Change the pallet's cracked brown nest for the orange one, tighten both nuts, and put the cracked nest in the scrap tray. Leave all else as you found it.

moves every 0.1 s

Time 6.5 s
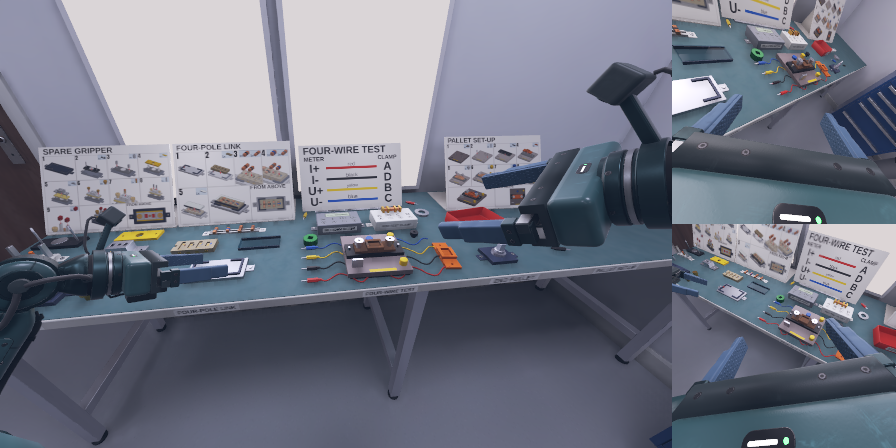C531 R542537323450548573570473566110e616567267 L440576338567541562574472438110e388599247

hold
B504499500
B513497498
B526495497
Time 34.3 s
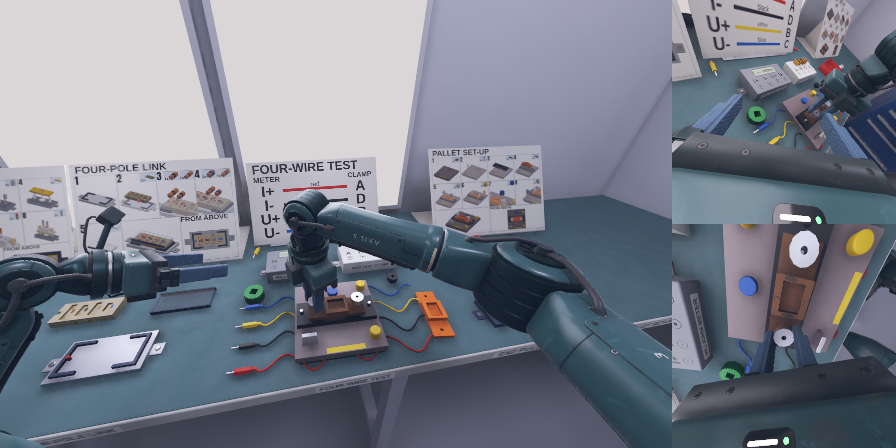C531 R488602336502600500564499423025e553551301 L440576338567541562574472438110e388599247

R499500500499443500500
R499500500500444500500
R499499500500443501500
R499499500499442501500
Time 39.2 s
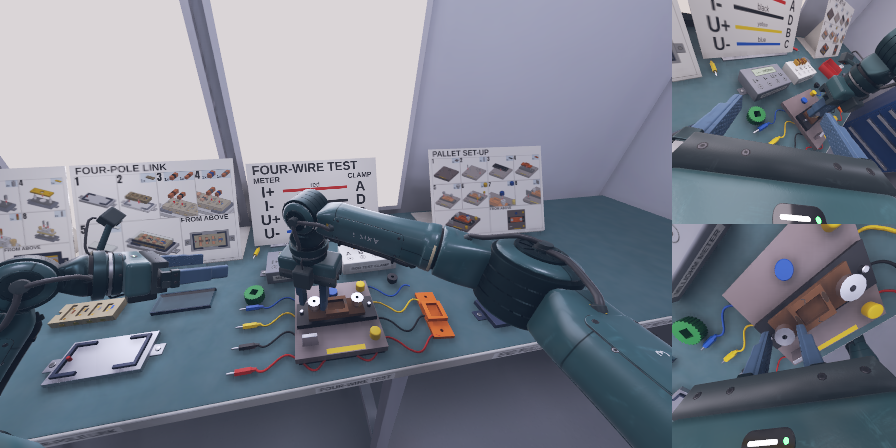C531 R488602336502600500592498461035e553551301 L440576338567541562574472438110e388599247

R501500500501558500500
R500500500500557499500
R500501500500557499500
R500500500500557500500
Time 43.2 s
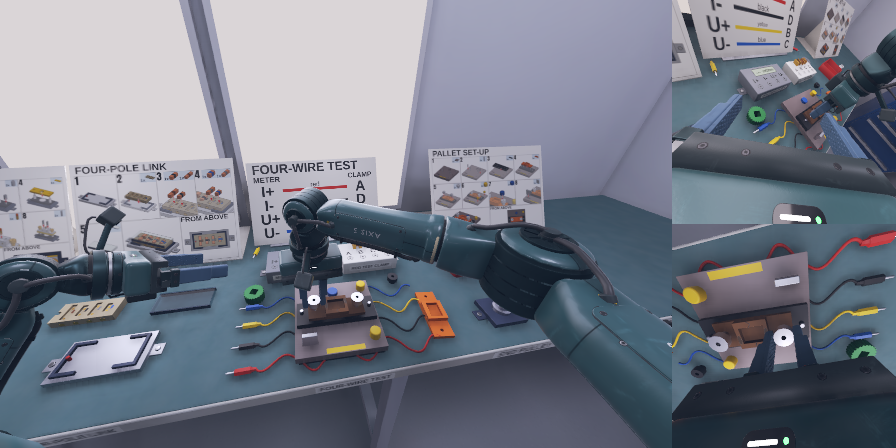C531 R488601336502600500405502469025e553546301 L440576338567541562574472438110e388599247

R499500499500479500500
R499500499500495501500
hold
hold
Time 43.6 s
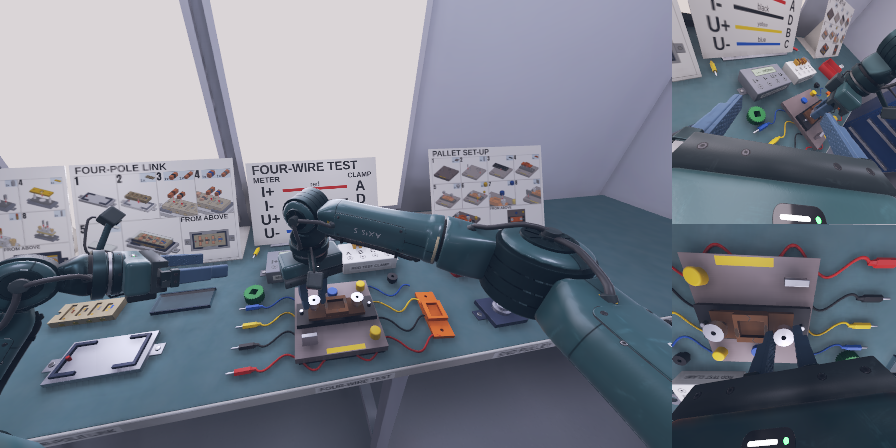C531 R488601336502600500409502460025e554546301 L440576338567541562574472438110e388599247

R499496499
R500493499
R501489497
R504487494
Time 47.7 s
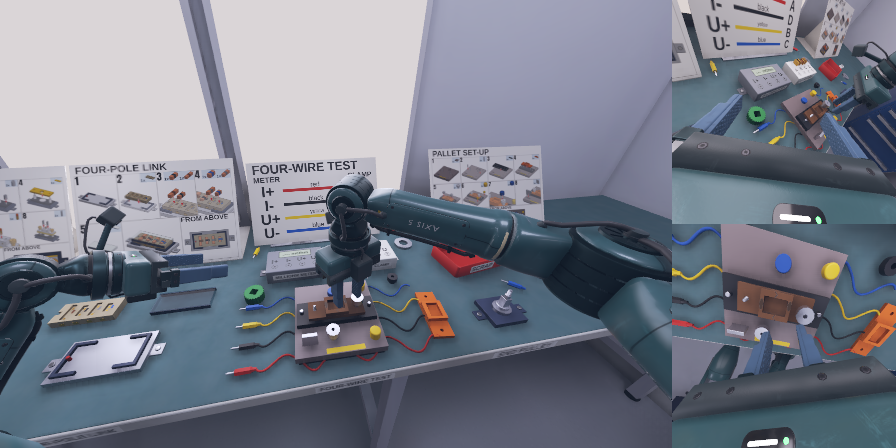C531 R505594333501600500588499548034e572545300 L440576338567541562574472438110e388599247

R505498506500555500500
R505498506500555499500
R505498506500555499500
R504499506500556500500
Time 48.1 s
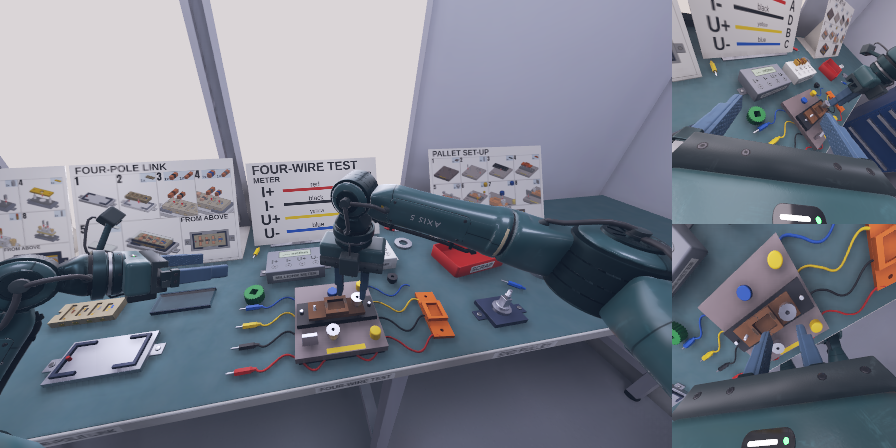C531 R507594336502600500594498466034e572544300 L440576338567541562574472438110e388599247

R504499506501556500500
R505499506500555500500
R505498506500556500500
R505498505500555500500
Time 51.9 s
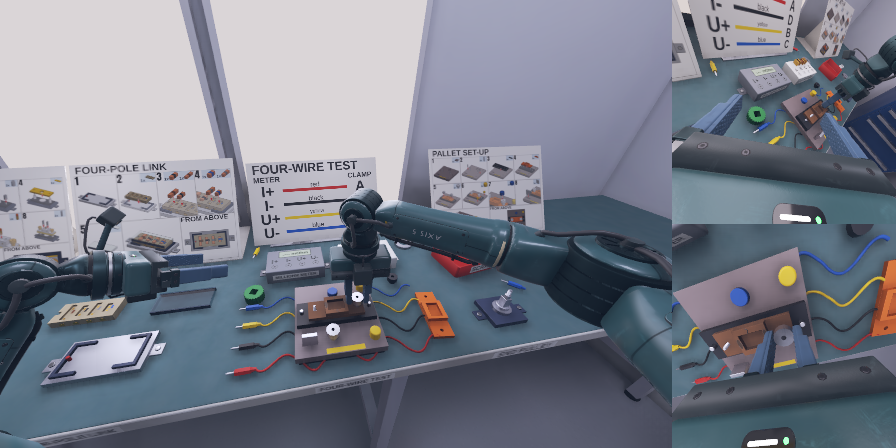C531 R511603339502600500598498520025e573548299 L440576338567541562574472438110e388599247

R499499501499442500500
R499499501500442501500
R499499500500443501500
R499499500499443501500
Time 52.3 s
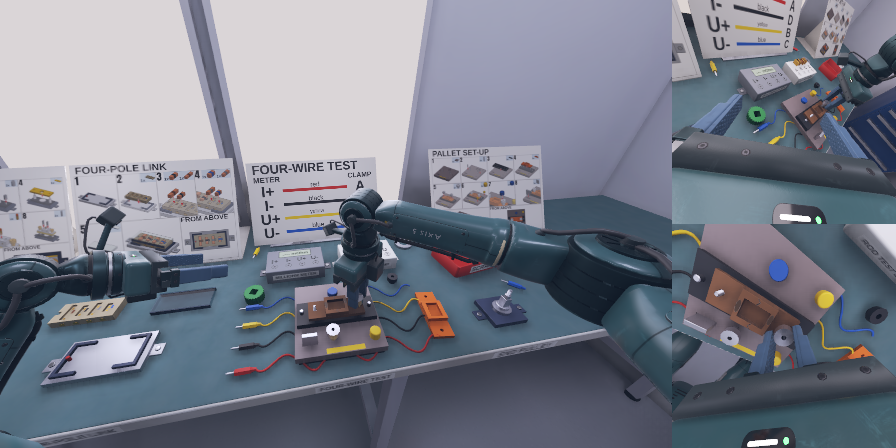C531 R511603339503600500548499588025e573547299 L440576338567541562574472438110e388599247

R499499500499443501500
R499498500499442501500
R498498500499442501500
R498498500499443501500
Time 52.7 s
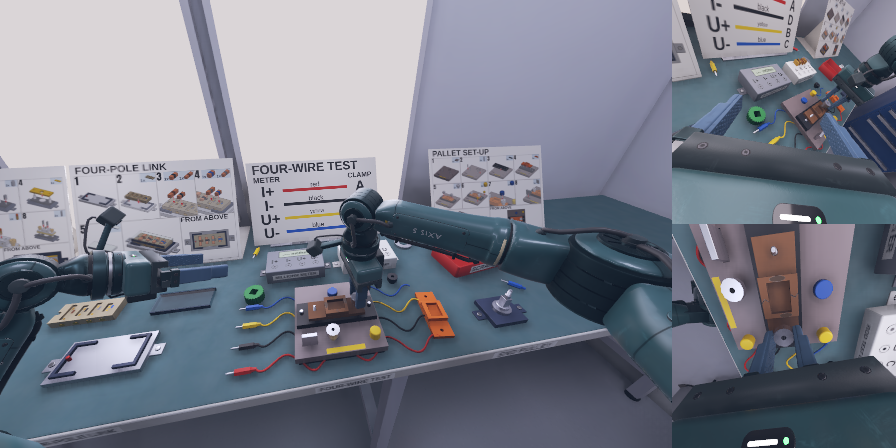C531 R511603339502600500463501593025e573547299 L440576338567541562574472438110e388599247

R499498500499443500500
R499498499499443500500
R499498499499443500500
R499498499499442500500
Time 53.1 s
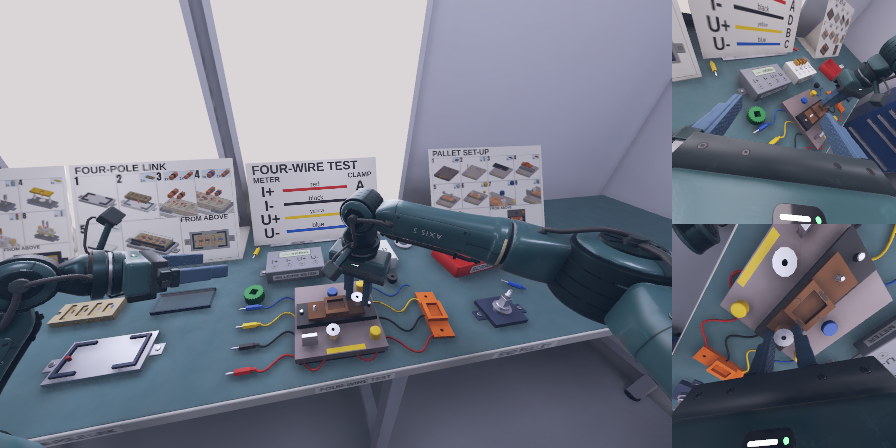C531 R511603339502600501405502532025e574546299 L440576338567541562574472438110e388599247

R499498499498442500500
R499498499498443500500
R499498499499456500500
R499498499500479500500
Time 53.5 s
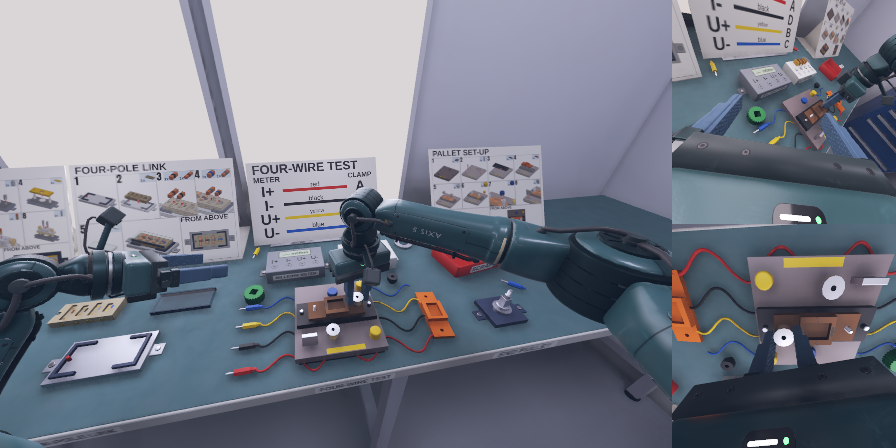C531 R511603339502600500408502461025e573546299 L440576338567541562574472438110e388599247

R499498499500494500500
hold
hold
R499498499500501500510
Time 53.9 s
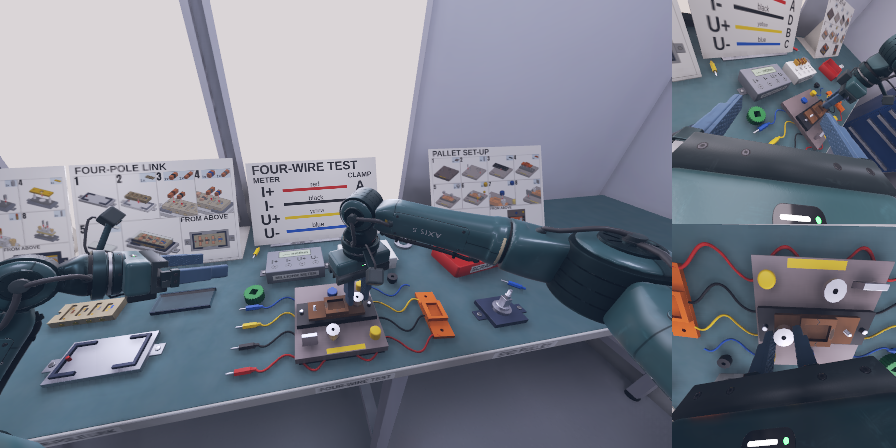C531 R511603339502600500409502459025e573546299 L440576338567541562574472438110e388599247

hold
hold
R501500500
R501500500500513500500
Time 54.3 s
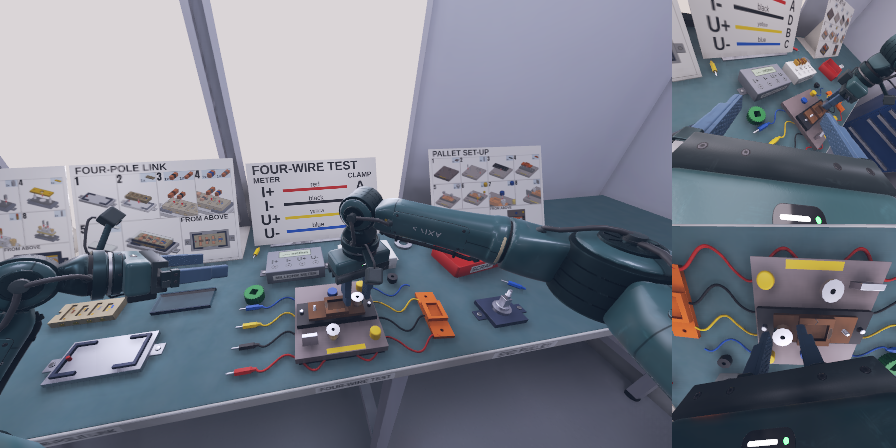C531 R510602339502600500407502462035e573546299 L440576338567541562574472438110e388599247

R501500500500536500500
R500501500500552500500
R500501501500558499500
R500500500500558499500
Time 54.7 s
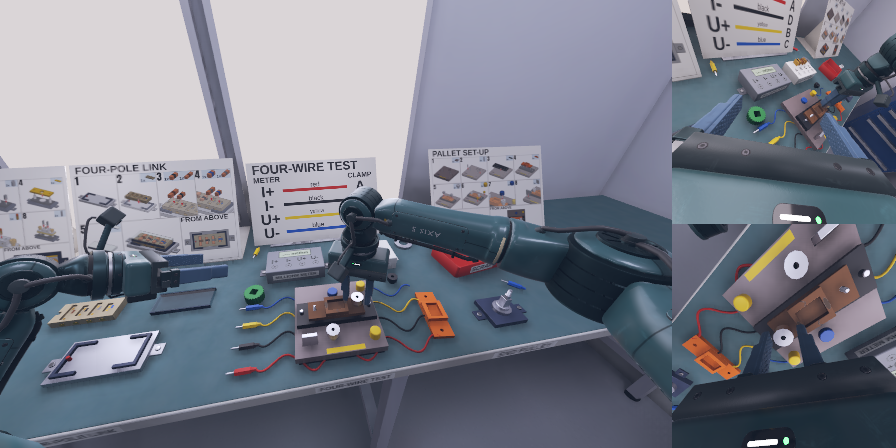C531 R511602339502600499407502538035e573546299 L440576338567541562574472438110e388599247

R500500500501557500500
R500500500501557500500
R500500500500558500500
R500500500500557500500
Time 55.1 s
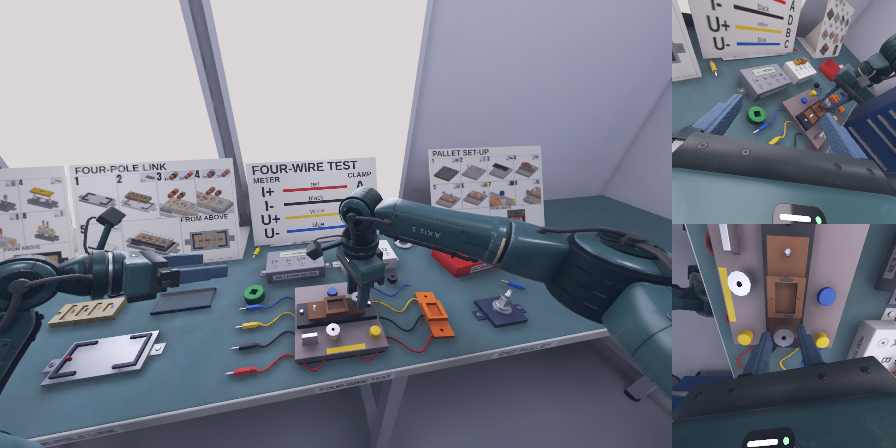C531 R511602339502600500470501595035e573546299 L440576338567541562574472438110e388599247

R500501500500557500500
R500501500501557500500
R500500500501557500500
R500500500500557500500
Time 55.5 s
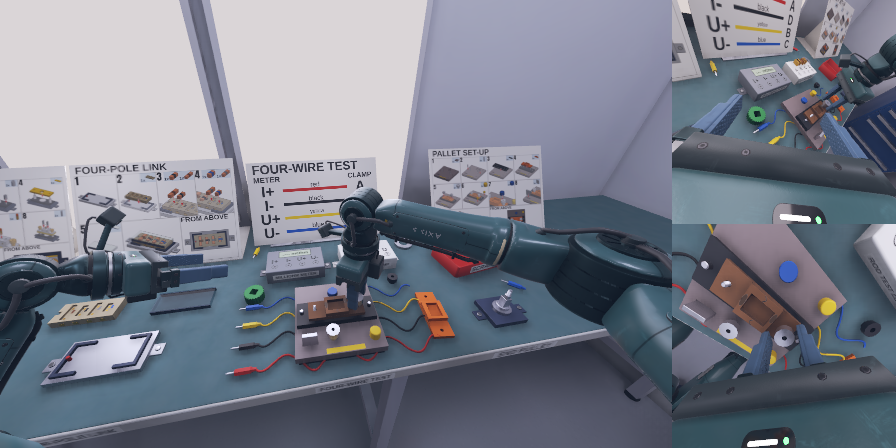C531 R511602339502600500553499585035e573547299 L440576338567541562574472438110e388599247

R500500500500557500500
R500501500500557499500
R500500500500557499500
R500500500501557500500
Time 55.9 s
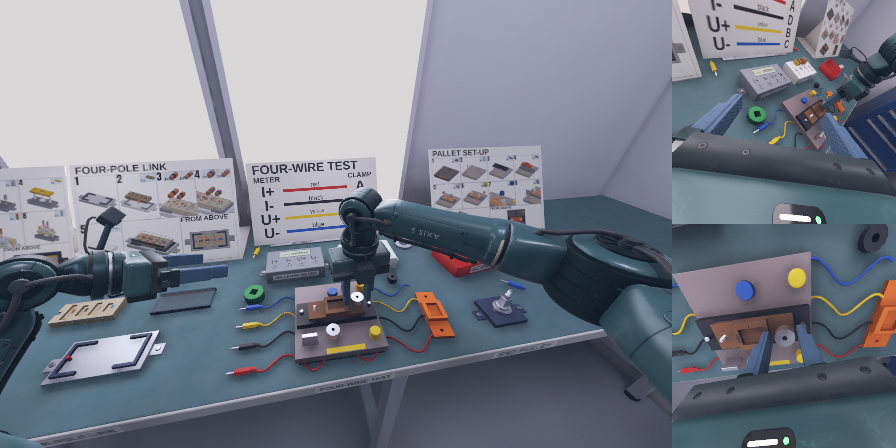C531 R510602339502600500599498514035e573547299 L440576338567541562574472438110e388599247

R500500500501557500500
R501501500500557500500
R500500500500557500500
R500500500500558499500
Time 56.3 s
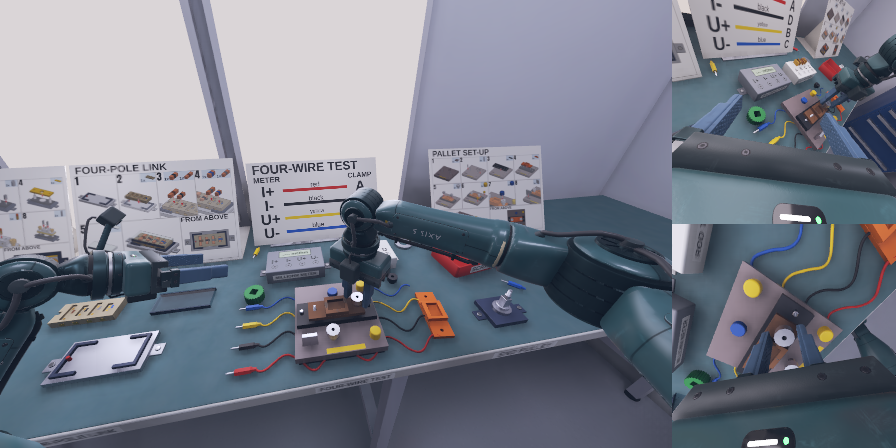C531 R511603339502600500574499433035e573548299 L440576338567541562574472438110e388599247

R500500500500558499500
R500500500500557500500
R500500500501557500500
R500500500501544500500
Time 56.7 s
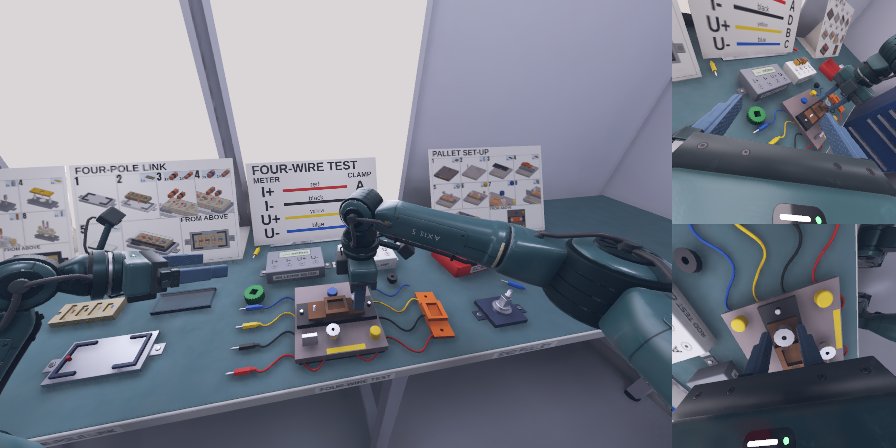C531 R511603339502600500500500400035e573548299 L440576338567541562574472438110e388599247

R500500500500522500500
hold
hold
R500500499500500500465
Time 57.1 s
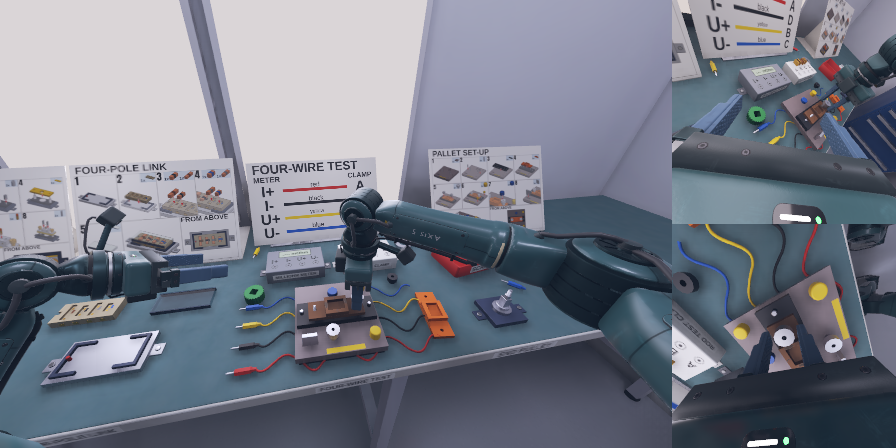C531 R511603339502600500489500401035e573549299 L440576338567541562574472438110e388599247

hold
hold
hold
R500500500499495500500
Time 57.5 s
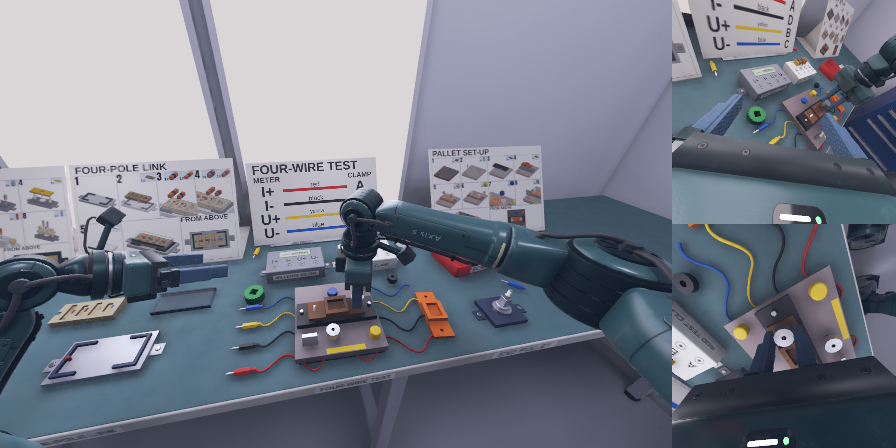C531 R511603339502600500489500401026e573549299 L440576338567541562574472438110e388599247

R500500500499475500500
R500500500500454500500
R500500500500445500500
R500500500499443500500
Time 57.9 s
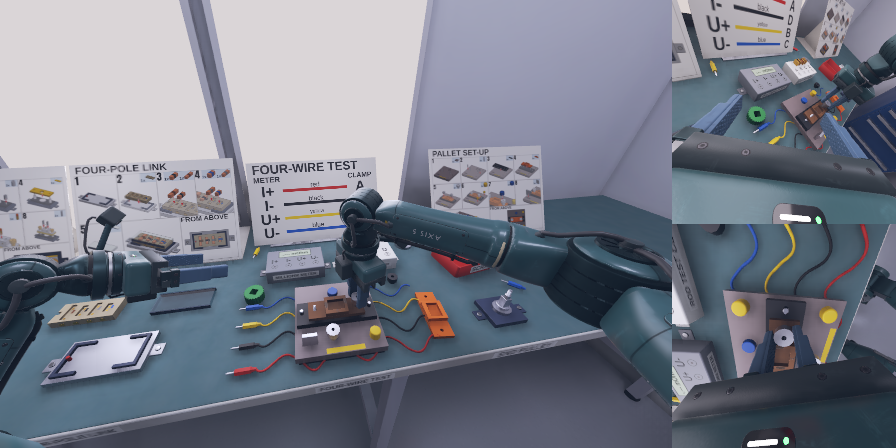C531 R511603339502600500554499416025e573548299 L440576338567541562574472438110e388599247

R500500500499443500500
R500500500499443500500
R500500500499443500500
R499499500499443500500
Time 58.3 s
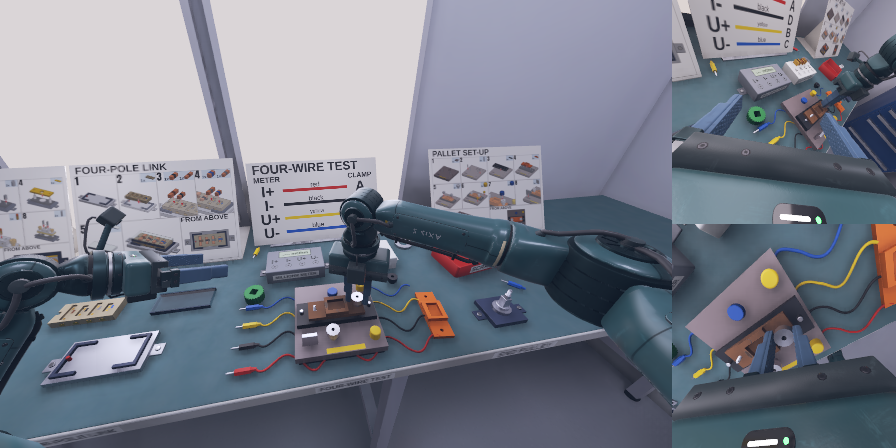C531 R511603339502600500599498488025e573548299 L440576338567541562574472438110e388599247

R499499500499443500500
R499499500500443500500
R499499500500442500500
R499499500499442500500
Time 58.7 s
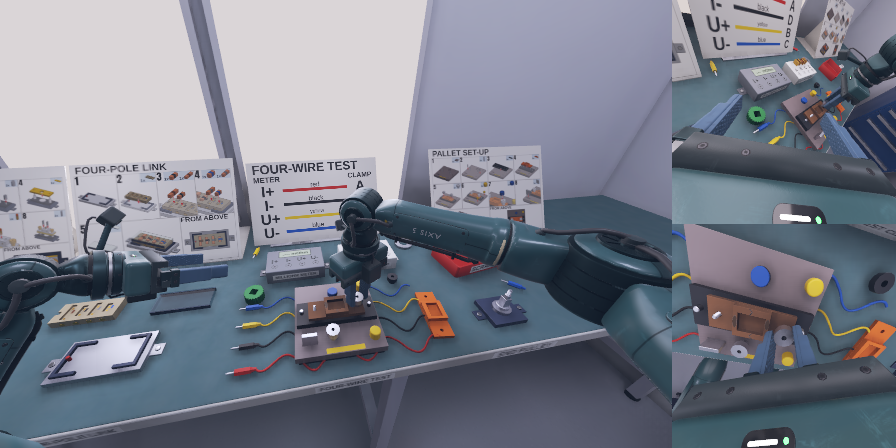C531 R511603339502600500573498568025e573547299 L440576338567541562574472438110e388599247

R499499500499443500500
R499499500499442501500
R499499500499442501500
R499499500499443501500
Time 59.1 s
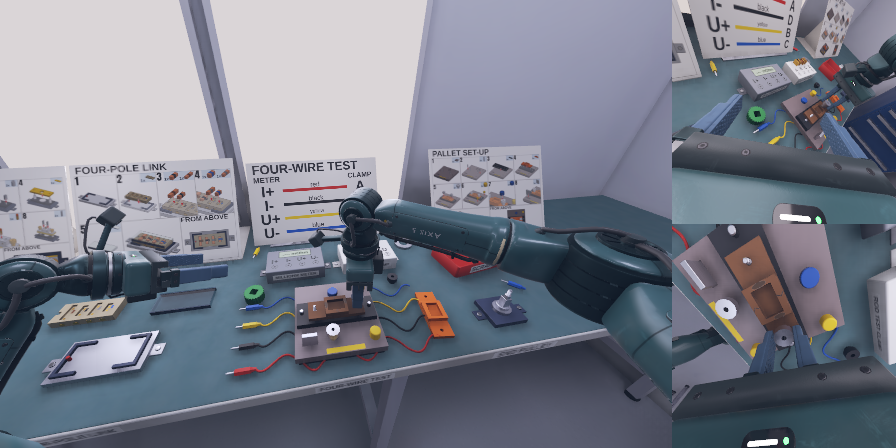C531 R511603339503600500495500600025e573547299 L440576338567541562574472438110e388599247

R499499500499443501500
R499498500499442501500
R499498500499443500500
R499498500499443500500
